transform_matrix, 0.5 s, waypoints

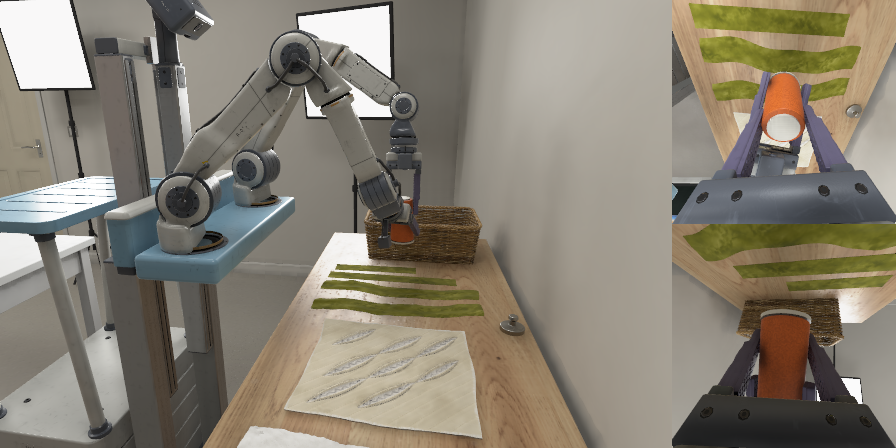R 693 100 1055, 21 79 -57, -97 26 0, 55. L 690 82 1111, 2 -15 -99, 99 12 0, 50. Camera 713 -944 1374, -18 94 -28, 98 18 -1
right matrix: -0.145 -0.966 0.214 0.693 -0.553 0.258 0.792 0.100 -0.821 -0.003 -0.571 1.055; gripper: 0.055
left matrix: -0.122 0.992 0.019 0.690 0.981 0.124 -0.151 0.082 -0.152 0.000 -0.988 1.111; gripper: 0.050

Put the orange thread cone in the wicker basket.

right matrix: -0.134 -0.964 0.231 0.692 -0.568 0.266 0.779 0.096 -0.812 -0.026 -0.583 1.057; gripper: 0.080
left matrix: -0.156 0.987 0.025 0.690 0.976 0.158 -0.150 0.089 -0.153 0.001 -0.988 1.113; gripper: 0.040
